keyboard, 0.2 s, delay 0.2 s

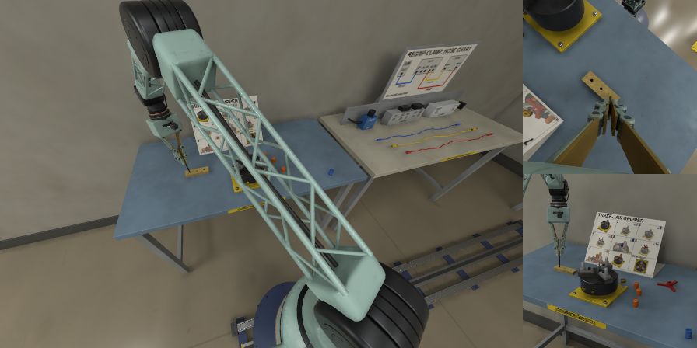R -422 650 685, 15 97 -17, -64 -4 -76, 5. Camera 744, 0 74 67, 100 0 0

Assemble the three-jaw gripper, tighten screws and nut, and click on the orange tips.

> d6 r10 s5 i4 q1 j3 x5
